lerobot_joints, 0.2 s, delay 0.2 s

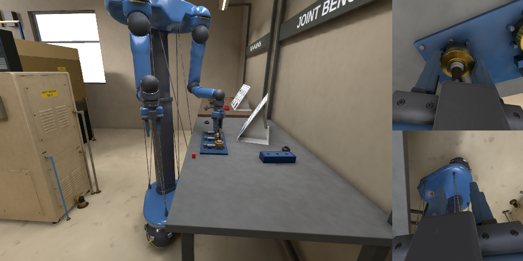R joints 20 -7 118 0 -111 0, 364 -318 148, 0 0 -100, -34 -94 0, 38. L joints -8 -21 113 0 -92 22, 304 182 54, 0 0 -100, 24 -97 0, 50. Torso joints 842. Base. Camera 1100 -675 424, -73 61 -31, 64 77 0
{"right_j1.pos": 19.7, "right_j2.pos": -7.0, "right_j3.pos": 118.1, "right_j4.pos": -0.1, "right_j5.pos": -111.1, "right_j6.pos": 0.4, "right_grip.pos": 40, "left_j1.pos": -8.4, "left_j2.pos": -20.6, "left_j3.pos": 112.6, "left_j4.pos": 0.1, "left_j5.pos": -91.8, "left_j6.pos": 22.4, "left_grip.pos": 53, "t1.pos": 841.8, "forward.pos": 0.0, "left.pos": 0.0, "turn_left.pos": 0.0}

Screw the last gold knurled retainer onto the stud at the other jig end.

{"right_j1.pos": 19.6, "right_j2.pos": -7.0, "right_j3.pos": 118.1, "right_j4.pos": -0.1, "right_j5.pos": -111.2, "right_j6.pos": 0.5, "right_grip.pos": 40, "left_j1.pos": -8.4, "left_j2.pos": -20.4, "left_j3.pos": 112.1, "left_j4.pos": 0.1, "left_j5.pos": -91.6, "left_j6.pos": -29.5, "left_grip.pos": 42, "t1.pos": 841.6, "forward.pos": 0.1, "left.pos": -0.1, "turn_left.pos": 0.0}
